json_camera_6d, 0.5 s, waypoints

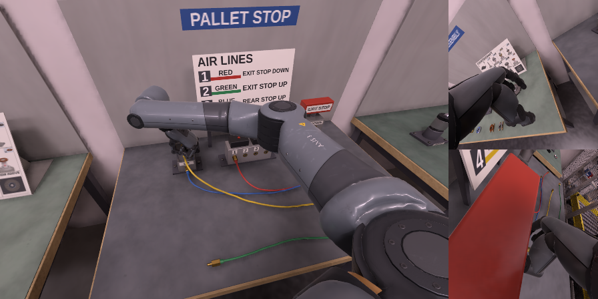R -142 22 696, -24 74 63, 97 22 12, 3, tips 17 31 107, 25 57 109, 6 45 64, -14 43 56. L -512 188 283, 0 74 67, 47 59 -65, 38, tips 17 -9 123, 27 -84 125, 6 -44 75, -13 -40 67. Base. Head -28 42. Camera 617, 0 -74 -67
{"right": {"position": [-0.142, 0.022, 0.696], "rotation": [0.052, -0.638, 0.768, 0.969, 0.220, 0.117], "gripper": 0.003, "thumb": [0.017, 0.031, 0.107], "index": [0.025, 0.057, 0.109], "middle": [0.006, 0.045, 0.064], "ring": [-0.014, 0.043, 0.056]}, "left": {"position": [-0.512, 0.188, 0.283], "rotation": [0.880, -0.315, 0.354, 0.474, 0.589, -0.655], "gripper": 0.038, "thumb": [0.017, -0.009, 0.123], "index": [0.027, -0.084, 0.125], "middle": [0.006, -0.044, 0.075], "ring": [-0.013, -0.040, 0.067]}, "base": [0.000, 0.000, 0.000], "head": [-0.489, 0.732]}

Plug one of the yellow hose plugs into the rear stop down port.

{"right": {"position": [-0.143, 0.022, 0.698], "rotation": [0.057, -0.621, 0.782, 0.961, 0.246, 0.125], "gripper": 0.000, "thumb": [0.019, 0.037, 0.104], "index": [0.024, 0.052, 0.106], "middle": [0.006, 0.045, 0.064], "ring": [-0.013, 0.042, 0.056]}, "left": {"position": [-0.513, 0.189, 0.283], "rotation": [0.880, -0.311, 0.359, 0.475, 0.590, -0.653], "gripper": 0.038, "thumb": [0.017, -0.009, 0.123], "index": [0.027, -0.084, 0.125], "middle": [0.006, -0.044, 0.075], "ring": [-0.013, -0.040, 0.066]}, "base": [0.000, 0.000, 0.000], "head": [-0.487, 0.733]}
